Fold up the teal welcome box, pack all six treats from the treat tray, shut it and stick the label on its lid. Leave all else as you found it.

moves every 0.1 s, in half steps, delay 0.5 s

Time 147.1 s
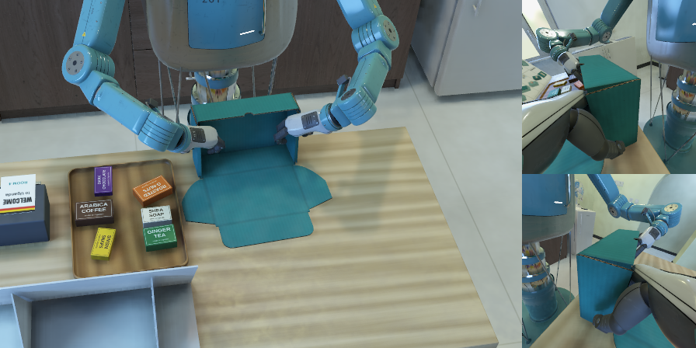C547 R480840584489590543597500524033t516523624i521571626m504571625e416801607 L538840598490589544597500524033t515477624i522428625m504430625e587802647

Rt499503500i500495500m500495500 Lt500497500i500504500m500505500
Rt500503500m500495500 Lt500497500i500504500m500505500
Rt500504500i500496500m500495500 Lt500496500i500504500m500505500
Rt500504500i500495500m500495500 Lt500496500i500504500m500505500
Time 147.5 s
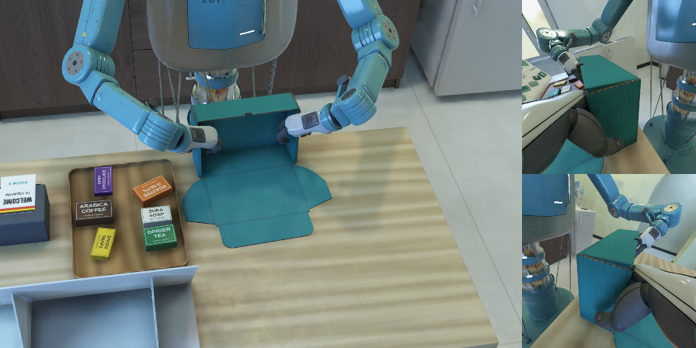C547 R480840584489590543597500524023t516526624i521563625m504565625e416801607 L538839598490589544597500524024t515474624i522433625m504435625e587802647

Rt500504500i500495500m500495500 Lt500496500i500504500m500505500
Rt500504500i500495500m500495500 Lt500496500i500504500m500499500
Rt500504500i500500499m500495500 Lt500496500i500504500m500499499
Rt500500501i500499499m500499499 Lt499496500i500504500
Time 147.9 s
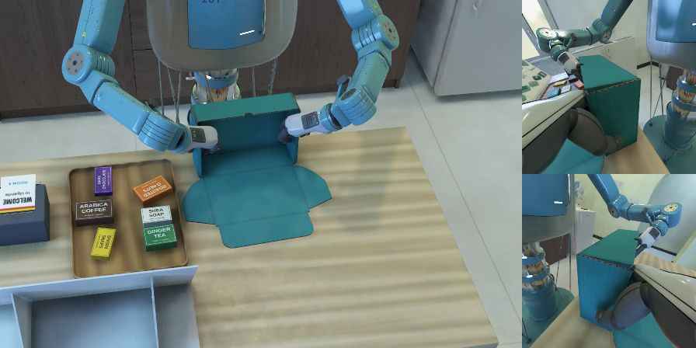C547 R480840584489590543597500524014t515530624i521558625m504559625e416801607 L538839598490589544597500524015t516470624i522438625m504442625e587802647

Rt501515495i499489496m500495497 Lt499496500i499500500
Rt503529487i498479491m501490494 Lt500493498i499505498m500503499
Rt505539478i498473486m501486492 Lt503478491i499515494m500508497
Rt505537480 Lt505465481i499524488m501513494
